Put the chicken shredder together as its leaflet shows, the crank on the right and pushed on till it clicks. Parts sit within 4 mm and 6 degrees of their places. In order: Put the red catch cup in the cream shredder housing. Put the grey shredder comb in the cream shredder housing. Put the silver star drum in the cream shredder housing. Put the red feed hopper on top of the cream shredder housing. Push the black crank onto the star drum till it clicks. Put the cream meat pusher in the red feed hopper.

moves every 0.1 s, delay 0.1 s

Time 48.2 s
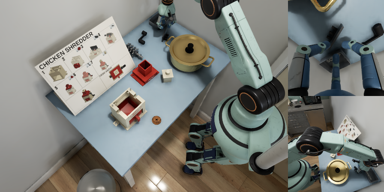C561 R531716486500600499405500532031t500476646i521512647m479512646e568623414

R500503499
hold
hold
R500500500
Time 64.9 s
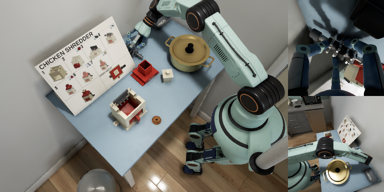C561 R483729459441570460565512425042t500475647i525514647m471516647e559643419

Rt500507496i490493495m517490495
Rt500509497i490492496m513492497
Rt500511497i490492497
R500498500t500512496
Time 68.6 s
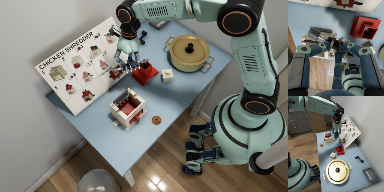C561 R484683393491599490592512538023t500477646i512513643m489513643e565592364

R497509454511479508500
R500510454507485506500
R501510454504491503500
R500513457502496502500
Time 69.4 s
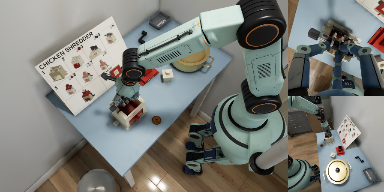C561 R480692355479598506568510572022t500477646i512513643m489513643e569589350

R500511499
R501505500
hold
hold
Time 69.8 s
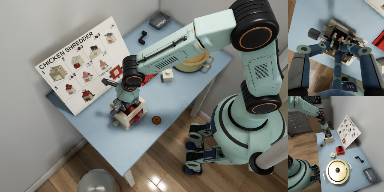C561 R480699353479598506569511572022t500477646i512512643m489513643e566590350

hold
R500500501500500499500
R501501501501500498500
R502501501502500497500
R502501500502501497500i485480487m513481488
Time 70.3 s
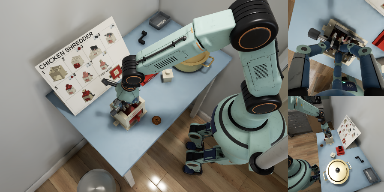C561 R480699354480598506569510572022t500477646i512512643m489513643e565591350

R501502500502501498500
R500503500501501498500
R500504500
R500505500
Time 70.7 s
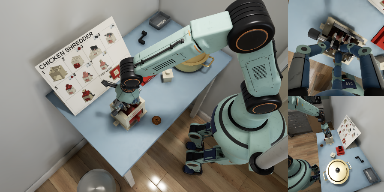C561 R481700354484598509570505571022t500477646i512512643m489513643e564591349

R501505500
R500505500
R500505500
R500505500m512481488
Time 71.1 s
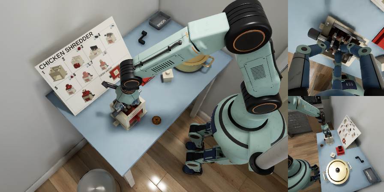C561 R481703354485598509570505571022t500477646i512512643m489513643e562592349

R500504500
R500504500
R500504499
R499505499
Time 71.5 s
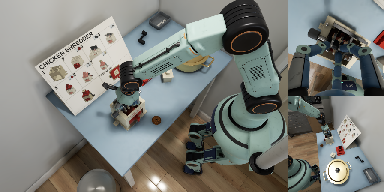C561 R481705354485598509570505571022t500477646i512512643m489513643e561593349

R500505499t500525487i486480487m511480488
R500504500
R500503500
hold
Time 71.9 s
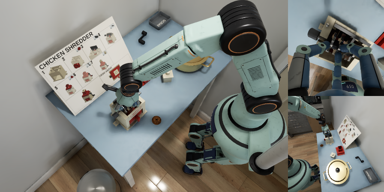C561 R480707354484598509570505571022t500477646i512512643m489513643e560594349

R500500500
hold
hold
Ri487479487m511480489
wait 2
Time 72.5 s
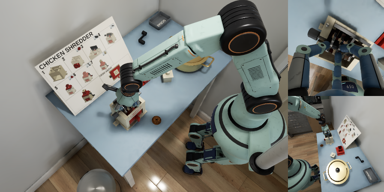C561 R480707354484598508570505571022t500476646i512512643m489513643e560594349

Rt500520490i488485490m510485491
Rt500508497i496494497m504494497
Rt500499500i501500500m499500500
Rt500497500i503501500m497501500
Rt500495500i504502500m495502500
Rt500492500i512505502m487504502
Rt500494500i517505503m483505503
Rt500497500i519506504m481506504
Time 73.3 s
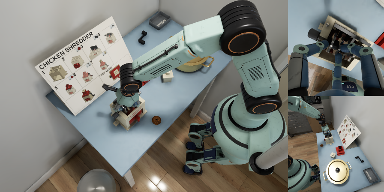C561 R480707354485598509570505571029t500471646i514514643m487514642e560594349

Ri516504503m483504504
R500499500i505501501m492500502
R499497500i498498500m501498500
R499493500i495498500m503497500
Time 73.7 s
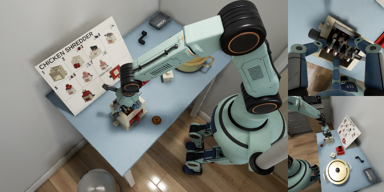C561 R480707354485598509570505571055t500468646i533518647m468519647e560594349

R500488501m504498500
R501483502500498500500
R502481505500496500500t500494501i504502500m496502500
R505486515500490499500t500482501i515508500m486509500
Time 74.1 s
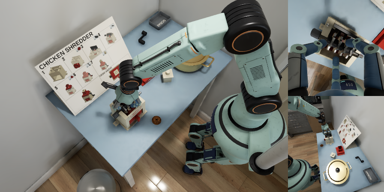C561 R480702354484598508569505572050t500468646i528516647m471516647e563592349

R508494526500483498500m486509500
R511499535499477497500
R514502540499473496500t500496499
R514504541500471496500
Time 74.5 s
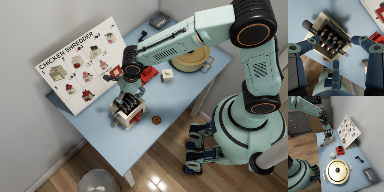C561 R483698362485599505554504584078t500452647i540523647m460523647e566590353

R513505541500471497500i501501500
R512506541501471496500
R512506541502471496500
R512505542502471497500
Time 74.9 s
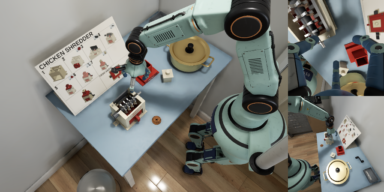C561 R490700382490600498509503600084t500450646i543525647m457525647e566591360

R512503542502471497500
R513502542502471497500
R512503541503471497500
R511506539503472497500
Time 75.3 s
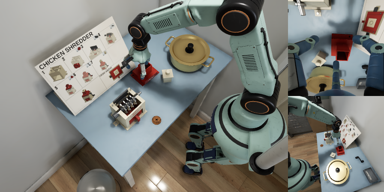C561 R496702401496600497465501594084t500450646i543525647m457525647e564594367

R510508535503475498500
R509512525502482498500
R506515515501489499500
R503514506501495499500
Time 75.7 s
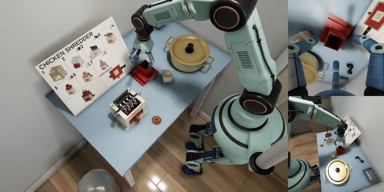C561 R501705416500600500434500575084t500450646i543525647m457525647e562597374

R502510501
R501506499
hold
hold
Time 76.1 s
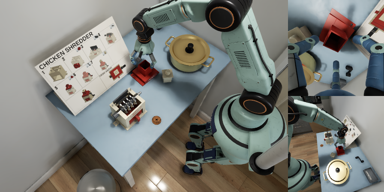C561 R502710417500600500431500572084t500450646i543525647m457525647e560599375

R499503500
R499506500500500501500
R500510500
R501514500
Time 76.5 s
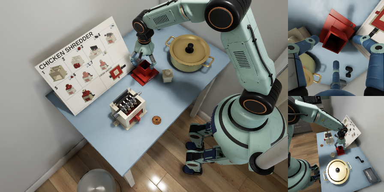C561 R501712417500600500431499572084t500450646i543525647m457525647e560599376

R500515499
R500514498
R500512499
R499509500
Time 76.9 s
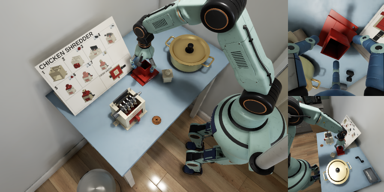C561 R502718417500600500431500572084t500450646i543525647m457525647e558601377

R500506500
R500503500
hold
hold
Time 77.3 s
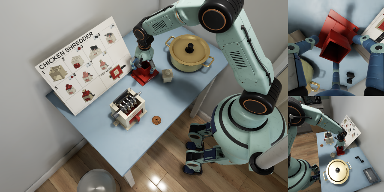C561 R502720417500600500431500572084t500450646i543525647m457525647e557602378

Rt500505501i496498500m504497500
Rt500505501
Rt500505500i496498500
Rt500505500i496497500m504497500
Rt500505500i496497500m505497500
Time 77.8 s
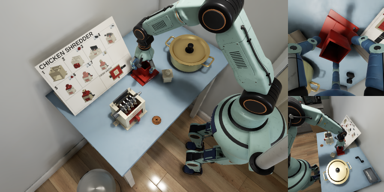C561 R502720417500600500431499572076t500454647i540523647m460523647e557602378

Rt500505500i495497500
Rt500506500i495498500m505498500
Rt500506500i495498500m505497500
Rt500506500i495497500m505497500
